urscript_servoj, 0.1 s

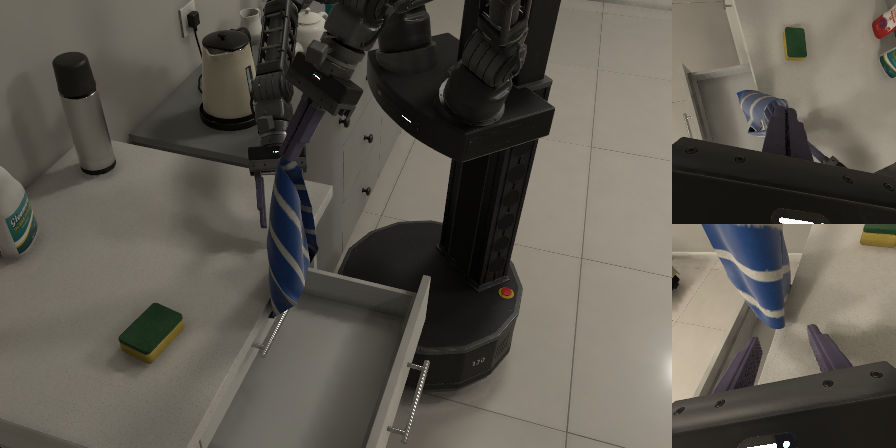R joints -10 73 38 68 -40 22 -23, 608 307 961, 26 72 -64, 94 -35 -1, 59. L joints 18 15 6 72 -14 59 5, 629 416 1195, 50 0 -86, 29 -94 17, 2. Torso joints 592. Camera 963 1243 1807, -34 -68 -65, -89 45 0
servoj([-0.1804, 1.2744, 0.6604, 1.1899, -0.7045, 0.3864, -0.3929]) # right
rq_move(117) # right
servoj([0.3120, 0.2604, 0.0960, 1.2641, -0.2359, 1.0251, 0.0814]) # left
rq_move(251) # left
set_torso([0.592])

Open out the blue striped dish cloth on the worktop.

servoj([-0.1887, 1.3107, 0.6850, 1.1361, -0.7014, 0.4207, -0.4298]) # right
servoj([0.3130, 0.2610, 0.0963, 1.2630, -0.2344, 1.0253, 0.0790]) # left
rq_move(254) # left
